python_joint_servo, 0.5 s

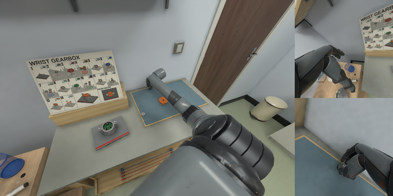R joints 20 40 -2 76 29 -58 16, 650 -504 38, 6 -2 -100, 96 -26 6, 19, tips 17 30 122, 25 65 124, 6 66 123, -13 40 65. L joints 89 87 -48 111 -96 103 -115, 480 218 432, 0 0 -100, -92 -40 0, 96, tips 17 13 122, 29 -106 123, 6 -107 125, -18 -107 121. Torso joints 725. Base. Head -38 45. Camera 114 -50 602, 55 -44 -71, -62 -78 0
right.servo_j([0.350, 0.707, -0.038, 1.332, 0.508, -1.017, 0.287])
right.gripper.move(0.019)
right.move_thumb(0.017, 0.030, 0.122)
right.move_index(0.025, 0.065, 0.124)
right.move_middle(0.006, 0.066, 0.123)
right.move_ring(-0.013, 0.040, 0.065)
left.servo_j([1.558, 1.522, -0.834, 1.945, -1.684, 1.791, -2.004])
left.gripper.move(0.096)
left.move_thumb(0.017, 0.013, 0.122)
left.move_index(0.029, -0.106, 0.123)
left.move_middle(0.006, -0.107, 0.125)
left.move_ring(-0.018, -0.107, 0.121)
torso.move(0.725)
base.move(0.000, 0.000, 0.000)
head.move(-0.671, 0.786)

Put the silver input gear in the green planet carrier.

right.gripper.move(0.011)
right.move_thumb(0.017, 0.032, 0.123)
right.move_index(0.024, 0.059, 0.125)
right.move_middle(0.006, 0.060, 0.125)
right.move_ring(-0.013, 0.041, 0.066)
